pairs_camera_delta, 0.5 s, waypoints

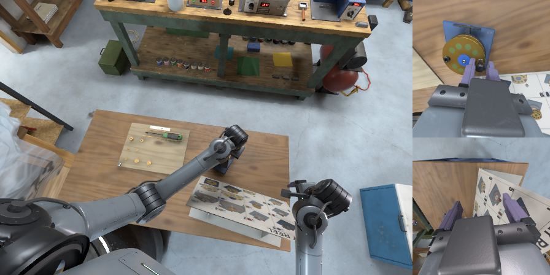R 330 233 675, 0 38 93, 5 93 -38, 94. L 105 76 840, 0 38 93, 83 52 -21, 28. Base. Camera 912, 0 -38 -93

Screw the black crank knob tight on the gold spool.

R: position x=+0 y=+0 z=+0 | L: position x=-1 y=+0 z=+0 rotation rx=-0.2 ry=-21.8 rz=-53.8
